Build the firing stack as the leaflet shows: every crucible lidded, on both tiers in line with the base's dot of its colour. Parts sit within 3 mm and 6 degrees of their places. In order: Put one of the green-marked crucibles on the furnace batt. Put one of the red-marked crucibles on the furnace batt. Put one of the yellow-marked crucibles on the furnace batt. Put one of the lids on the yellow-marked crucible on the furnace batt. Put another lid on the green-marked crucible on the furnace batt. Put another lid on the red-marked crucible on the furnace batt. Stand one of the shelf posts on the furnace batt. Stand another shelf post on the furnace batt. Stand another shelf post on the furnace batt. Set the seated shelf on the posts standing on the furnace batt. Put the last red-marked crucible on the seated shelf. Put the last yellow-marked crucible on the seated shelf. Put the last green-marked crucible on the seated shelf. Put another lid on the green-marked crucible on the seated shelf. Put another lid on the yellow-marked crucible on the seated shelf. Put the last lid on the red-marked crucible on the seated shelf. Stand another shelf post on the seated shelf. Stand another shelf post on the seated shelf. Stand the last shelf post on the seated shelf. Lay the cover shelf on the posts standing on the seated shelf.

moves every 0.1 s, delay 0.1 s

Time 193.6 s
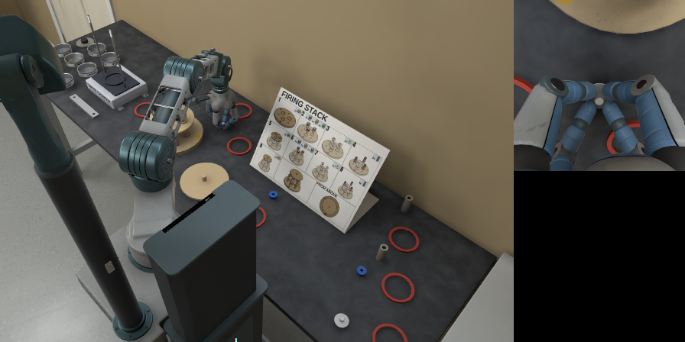C548 R465778565500600500537500593019t500481657i518500656m500519657r481500657e446681503

R497478499
R492467497500498500500
R484458493500494500500e484473488
R478456490499490500500
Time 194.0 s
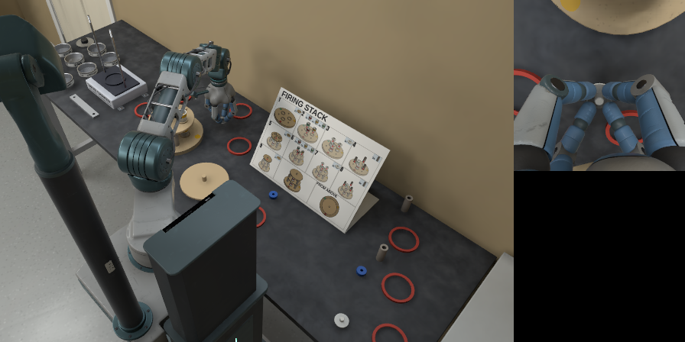C548 R464772565500600501537499593019t500481657i518500656m500519657r481500657e444675501

R472458487499487500500
R469461486499486500500
R464464485499486500500
R460468484499486500500
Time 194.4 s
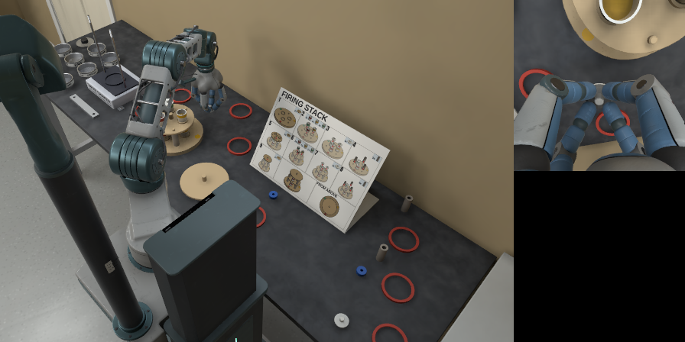C548 R453752560500600501520499598019t500481657i518500656m500519657r481500657e435661494

R459474485499488500500
R462480486499490500500
R469493489499494500500
R477505491500497501500
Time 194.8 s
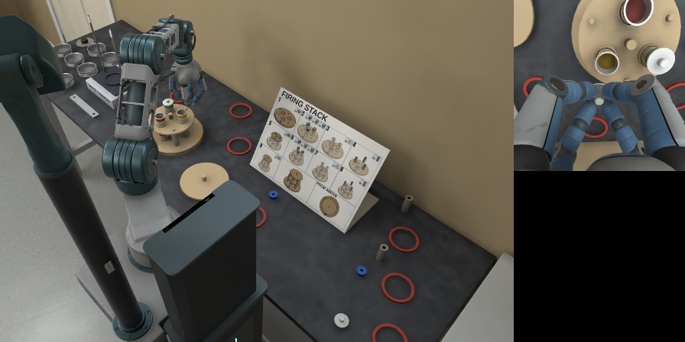C548 R436740553500600500502500600019t500481657i518500656m500520657r481500657e425652486

R487514495
R495515498
R499510499499500500500
hold
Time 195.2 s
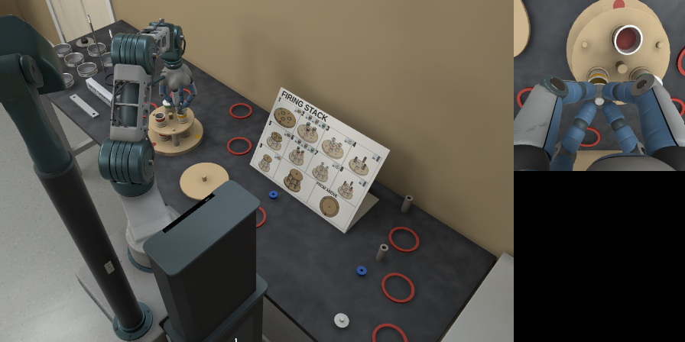C548 R430744551500600500500500600019t500481657i518500656m500520657r481500657e422652484

R500500500
hold
hold
R499504498
R499508497
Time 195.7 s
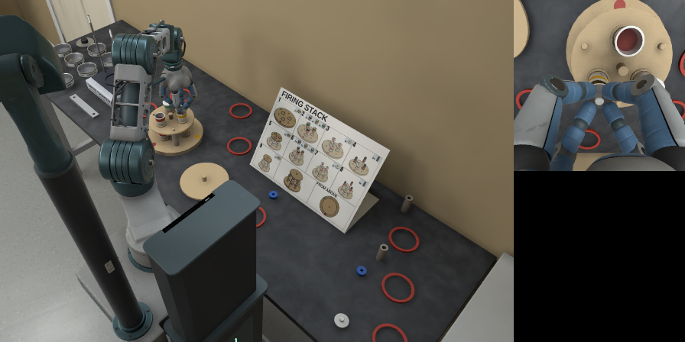C548 R430745551500600500500500600019t500481657i518500656m500520657r481500657e422652485

R500510498
R501509499
hold
hold
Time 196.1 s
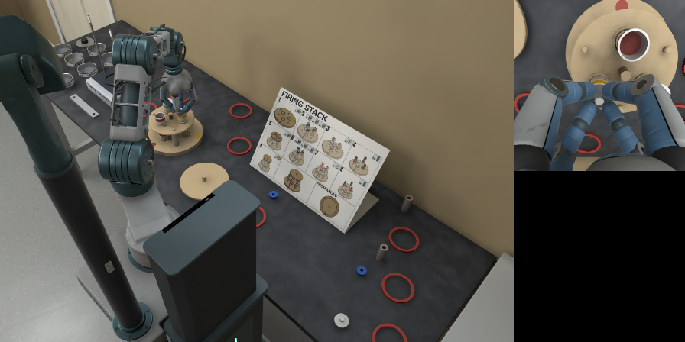C548 R430749550500600500500500600019t500481657i518500656m500520657r481500657e422653486

hold
Rt500511495i486500493r515500492
R500502499500500500500t500505497i492500495m500489494r509500494
Rt500495499i504500499m500502498r497500498
Rt500487500i513500501m500511500r488500500
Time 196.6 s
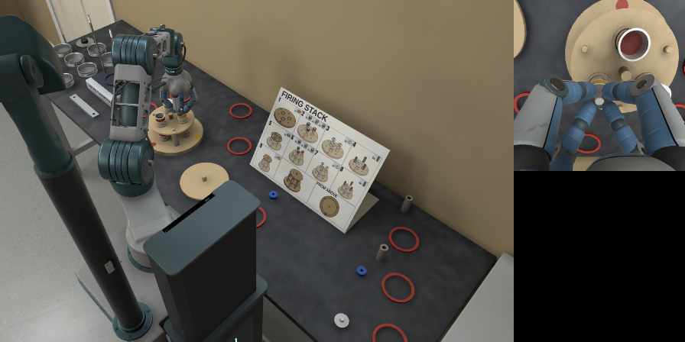C548 R430749550500600500500500600019t500481657i518500656m500520657r481500657e421653485

R500501500t500486501i515500502m500513501r487500501
Rt500488502i512500502m500515502r488500502
Rt500496501i505500501m500512501r494500501
Rm500505500r498500500
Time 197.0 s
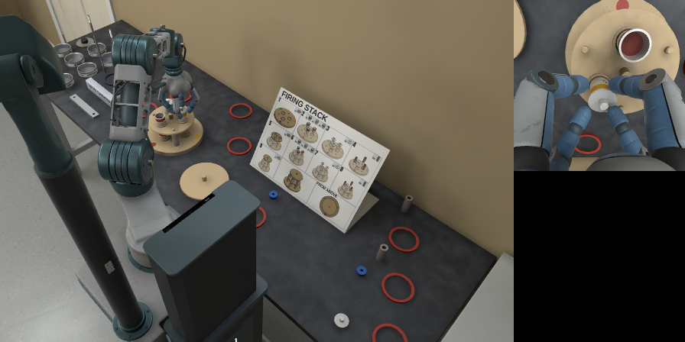C548 R430750550500600500500500600043t500468657i531500657m500530657r469500657e421653485

R500498500t500501500m500499500
R500491501
R501483501m500497500
R504477497
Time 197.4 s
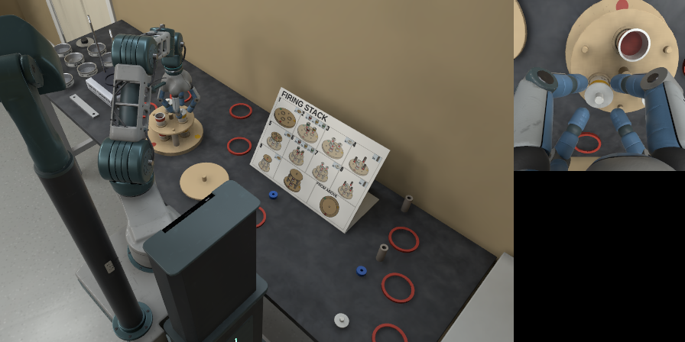C548 R430748550500600500500500600047t500467658i532500658m500534657r468500657e421652485

R509476492
R520483481
R530492469
R536499462
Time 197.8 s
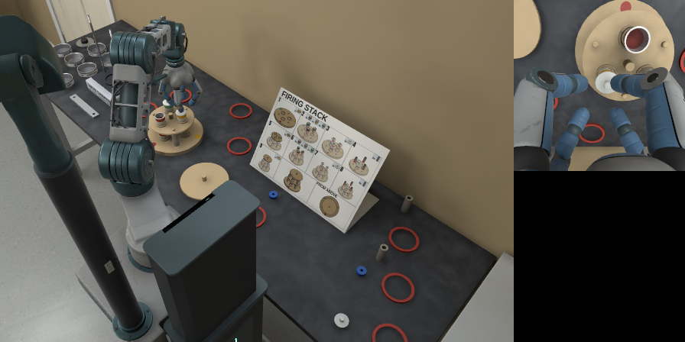C548 R432740548500600500500500600046t500468658i532500658m500533657r468500657e423647480

R538504460
R539506459
R539506458
R538505456
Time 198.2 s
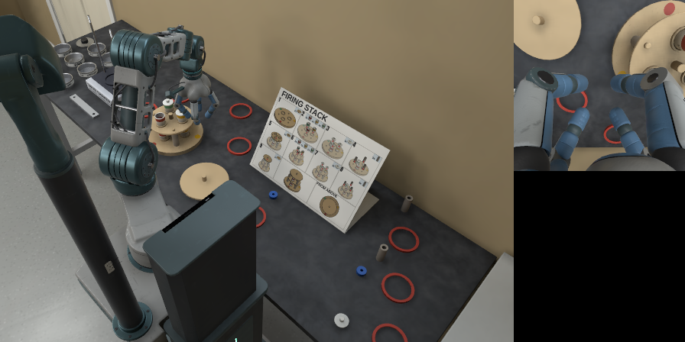C548 R450740530500600501499499600046t500468658i532500658m500532657r468500657e428641469

R537505454
R536505454
R534505455
R535505456
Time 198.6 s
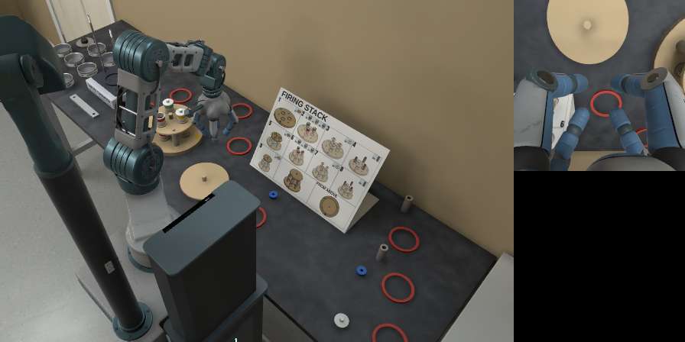C548 R466743510500600501499499600046t500468658i532500658m500532657r468500657e433637460

R537505457
R536507457
R534509456
R533508455
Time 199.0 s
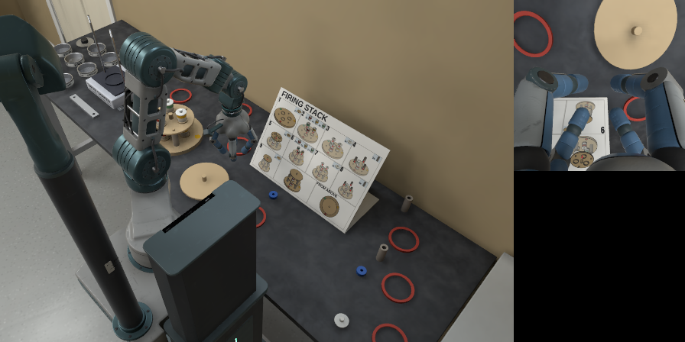C548 R479745494500600501499499600046t500468658i532500658m500532657r468500657e439635454

R534508455
R535507455
R536506455
R534505454
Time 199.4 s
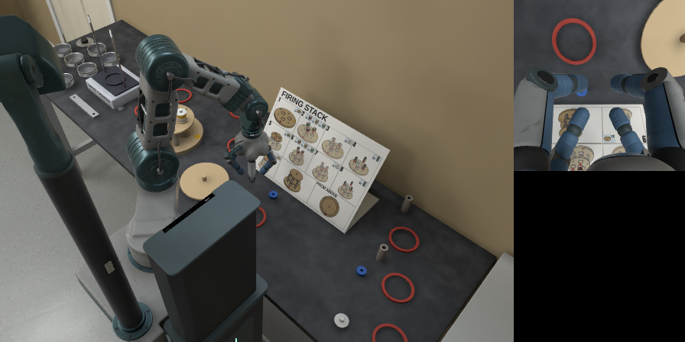C548 R496749473500600500499500600046t500468658i532500658m500532657r468500657e447635450

R533506453
R531506451
R530506451
R530506451e527507486
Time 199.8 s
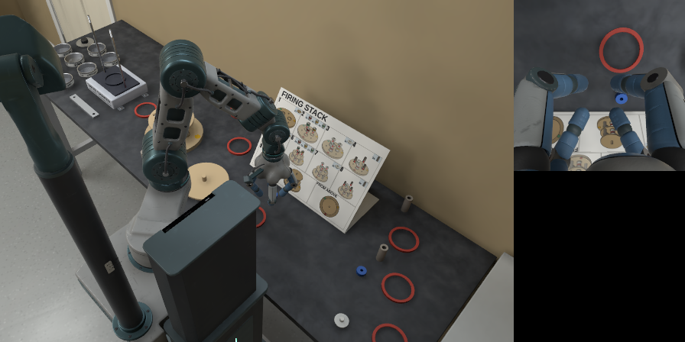C548 R510751453500600500499500600046t500468658i532500658m500532657r468500657e459636445

R531506451
R529506451
R528506450
R527506452
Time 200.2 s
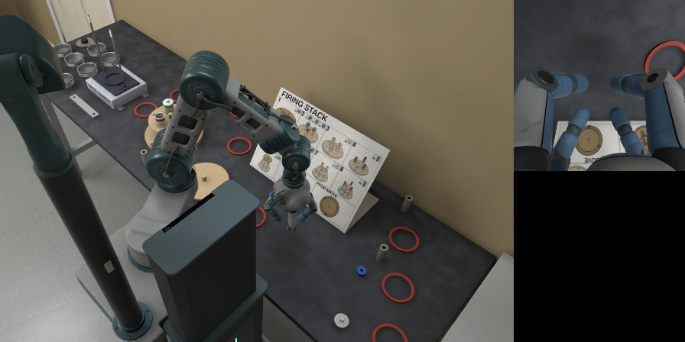C548 R523754432499600500499500600046t500468658i532500658m500532657r468500657e472639438

R527507454
R527507454
R527507453
R527506451
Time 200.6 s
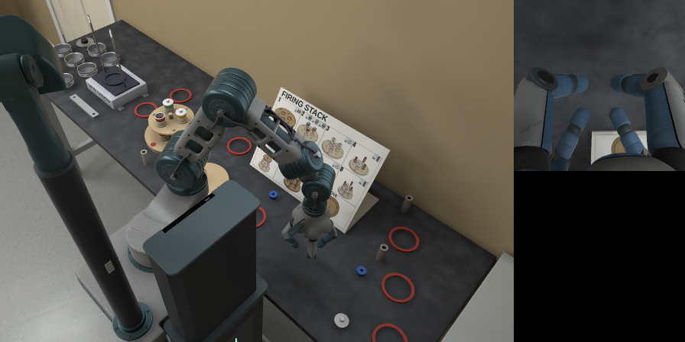C548 R534757411499600500499500600046t500468658i532500658m500532657r468500657e485642428

R528507450
R527508448
R525508447
R522510449
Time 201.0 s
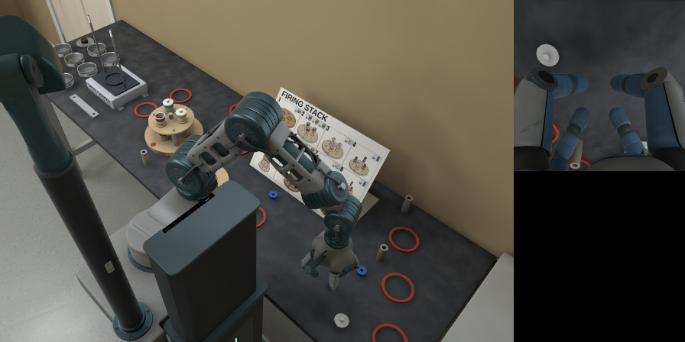C548 R546760390499600500499500600046t500468658i532500658m500532657r468500657e497648415

R520513455
R514515469
R507515482
R502509493
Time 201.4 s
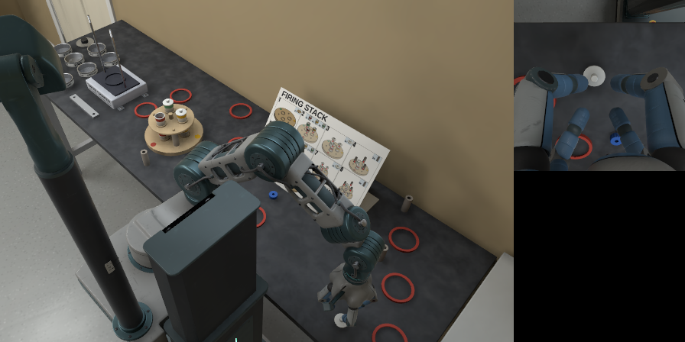C548 R554764373499600500500500600046t500468658i532500658m500532657r468500657e507656402

hold
hold
hold
hold
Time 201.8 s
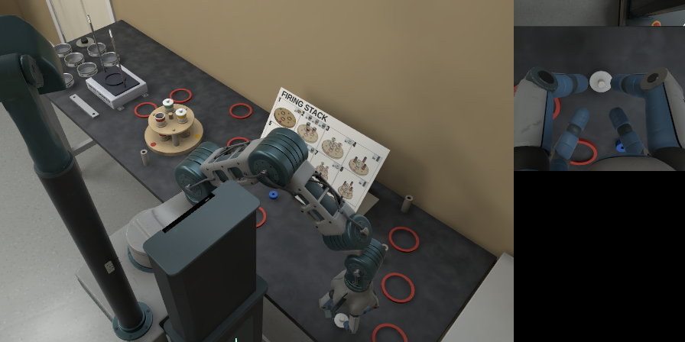C548 R555767370500600500499500600046t500468658i532500658m500532657r468500657e508657401

R499506501
R499513502
R498521501
R498526501
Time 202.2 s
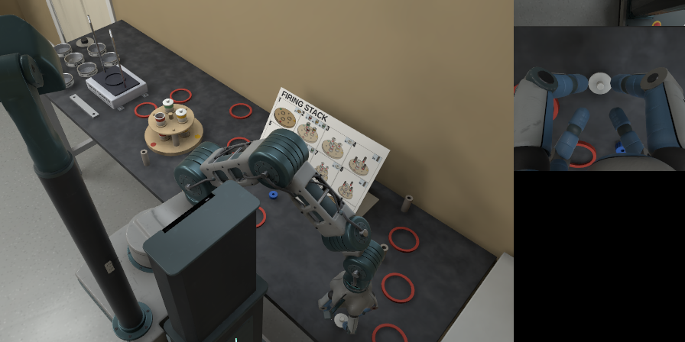C548 R555769370500600500500500600046t500468658i532500658m500532657r468500657e509658400

R498523500
R499516500
R499507500
hold
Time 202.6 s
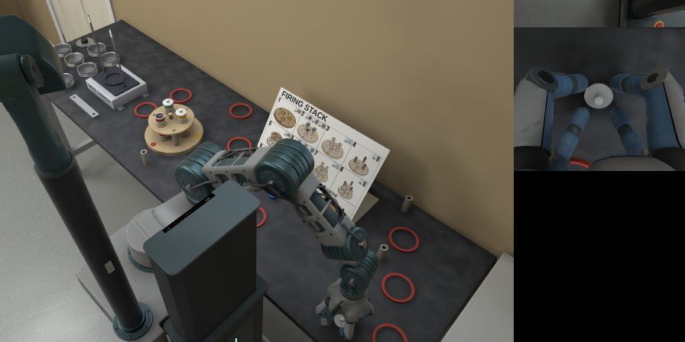C548 R554779370500600500500500600046t500468658i532500658m500532657r468500657e512663398

R500500500
hold
Rt500506500i493500500m500494500r505500500
Rt500512500i487500500m500488500r511500500
Rt500512500i487500500m500488500r511500500
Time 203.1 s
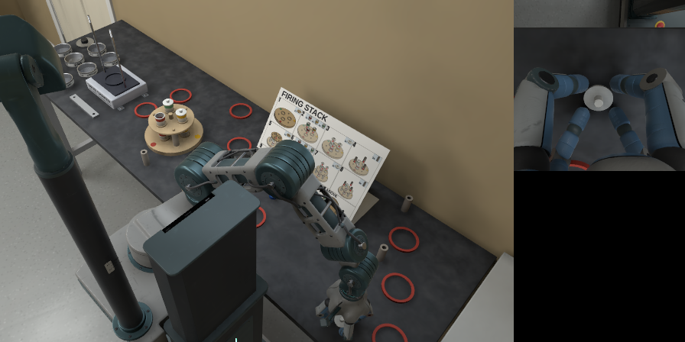C548 R554780370500600500500500600041t500470658i530500658m500530657r469500657e512663398

Rt500513500i487500500m500488500r511500500
Rt500503498i496500498m500496498r503500498
Rt500505496i492500495m500491495r507500496
Rr505500496
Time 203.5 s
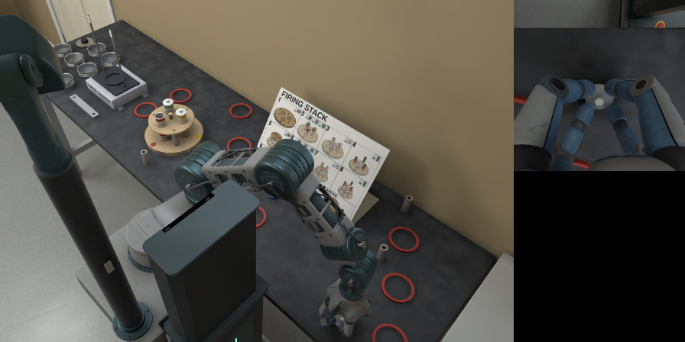C548 R554779370500600500500500600025t500479658i521500659m500524659r477500657e511663398

Rt500507498i489500496m500489496r510500497
Rt500507499i490500497m500490497r509500498
Rt500508498i489500496m500489496r510500497
Rt500508497i488500495m500488495r511500495
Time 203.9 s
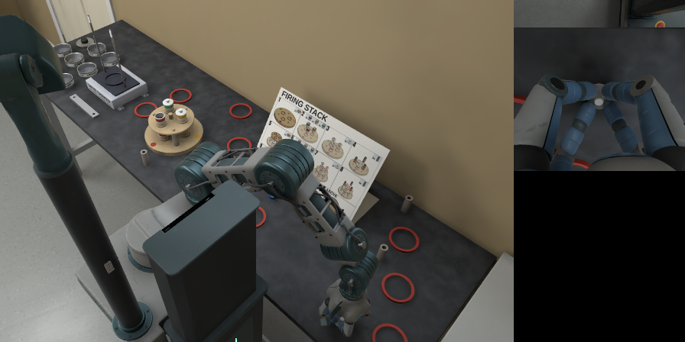C548 R554779370500600500500500600019t500481657i518500657m500520657r480500657e511663398

R500501500t500509496i487500494m500487494r513500494
R500498500t500510496i486500493m500485494r514500494
R500493500t500511495i484500492m500484493r515500493
R499488502
R496482509m500483491r516500492
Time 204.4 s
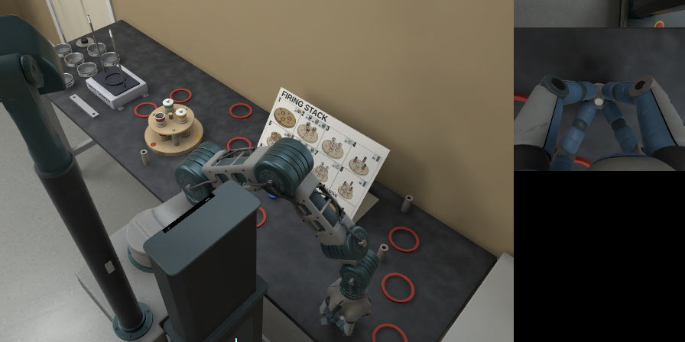C548 R554778370500600500500500600019t500482657i518500657m500519657r480500657e511662399

R492477519
R486478535
R483483547
R481488553
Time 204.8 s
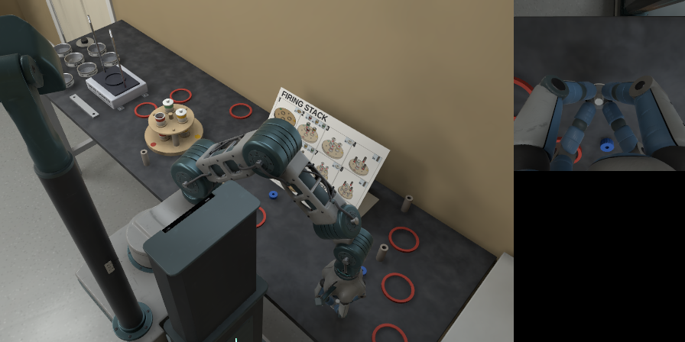C548 R550769381500600500500500600019t500482657i517500657m500519657r480500657e505655406

R480492553
R479493551
R478492550
R476492550
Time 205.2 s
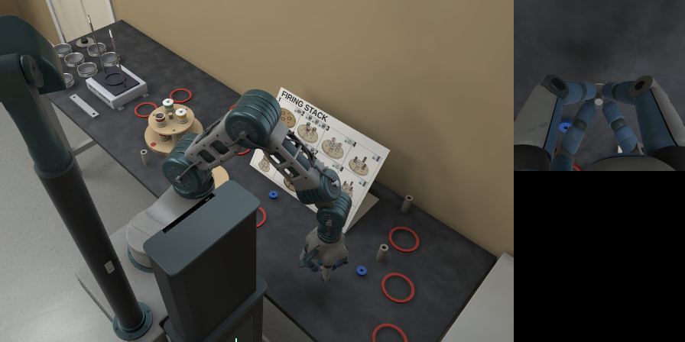C548 R542765400500600500500500600019t500482657i517500657m500519657r480500657e495649420

R474494550
R473494548
R473493546
R472493547
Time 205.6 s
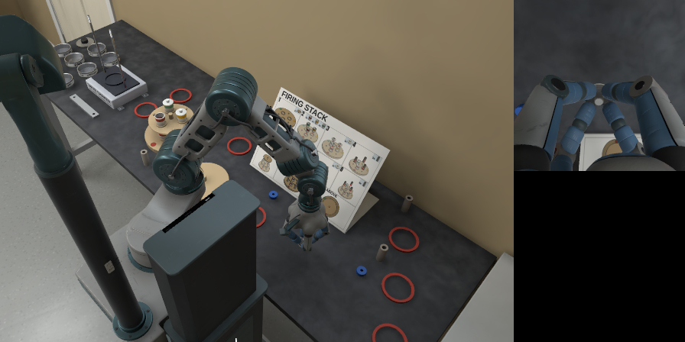C548 R530762424500600500500500600019t500482657i517500657m500519657r480500657e484644432

R471493548
R468493549
R465493548
R465493547
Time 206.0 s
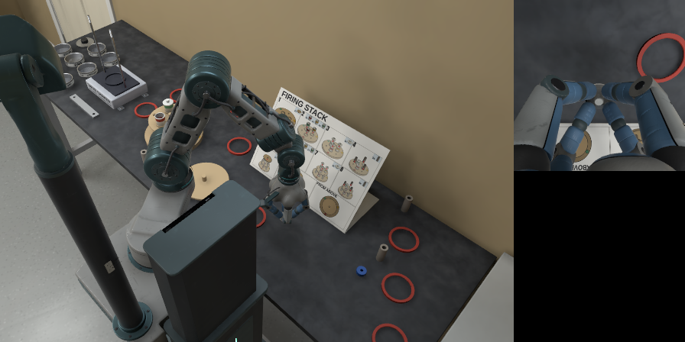C548 R517759444500600500500500600019t500482657i517500657m500519657r480500657e471640442

R467493546
R467494546
R466494546
R467493544
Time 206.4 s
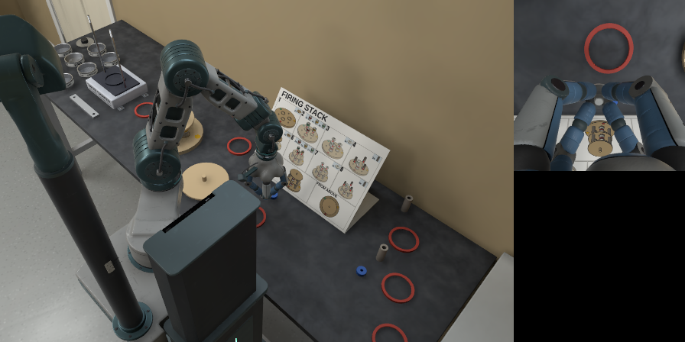C548 R504757462500600500500500600019t500482657i517500657m500520657r480500657e458638449

R468492542
R466492542
R463493544
R461494543
